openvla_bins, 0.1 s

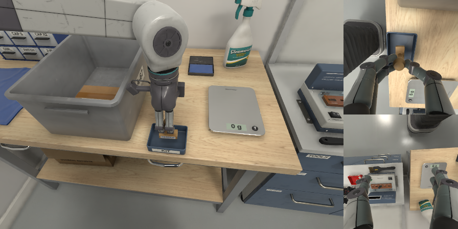R 410 -68 247, 4 65 76, -99 -8 11, 126, tips 0 -75 146, 12 74 147, -12 74 147. L -10 21 457, 4 65 76, 13 -75 64, 12, tips 0 15 145, 12 -15 146, -12 -14 146. Camera 454, -4 -65 -76

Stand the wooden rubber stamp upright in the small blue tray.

128 128 128 128 128 128 255 128 128 128 128 128 128 128 128 128 128 130 129 128 128 128 0 128 128 128 128 128 128 128 128 128
